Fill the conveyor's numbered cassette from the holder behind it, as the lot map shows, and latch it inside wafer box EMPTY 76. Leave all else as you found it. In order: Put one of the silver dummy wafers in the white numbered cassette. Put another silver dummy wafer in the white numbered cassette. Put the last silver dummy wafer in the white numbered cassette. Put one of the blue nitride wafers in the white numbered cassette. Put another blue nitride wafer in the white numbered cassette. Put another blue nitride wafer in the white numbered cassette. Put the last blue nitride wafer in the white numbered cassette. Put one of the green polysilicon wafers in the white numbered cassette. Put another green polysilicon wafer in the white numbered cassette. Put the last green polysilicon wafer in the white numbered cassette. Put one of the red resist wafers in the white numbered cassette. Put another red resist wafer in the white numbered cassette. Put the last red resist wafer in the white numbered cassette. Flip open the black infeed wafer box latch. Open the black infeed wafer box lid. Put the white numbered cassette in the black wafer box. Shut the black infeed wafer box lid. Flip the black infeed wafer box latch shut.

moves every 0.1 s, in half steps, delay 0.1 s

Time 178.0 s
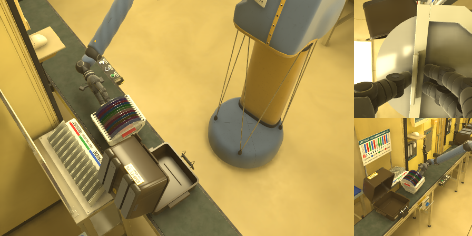C557 R418909539558510419494599508013t500489676i515525679m485525678e453828670

Rt500519489i500479493m500480493
Rt500520489m500480493
Rt500520489i500480493
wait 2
R509488492
R516480485498498498500
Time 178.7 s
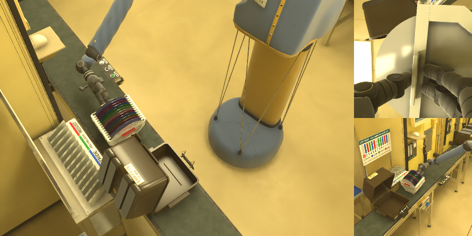C557 R418909539558511419494599509011t500490676i515524678m485524678e453827670

R521474478
R524470474495498497500
R524470474493498495500
R520470476
R514466486t500523488i500483495m500483495
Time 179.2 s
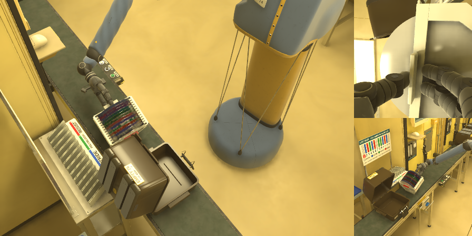C557 R423904533559508420496600507012t500487677i515522677m485522677e452826669

R507460495496500499500
R504462501
R502466500
R504476499
R504486497495500497500
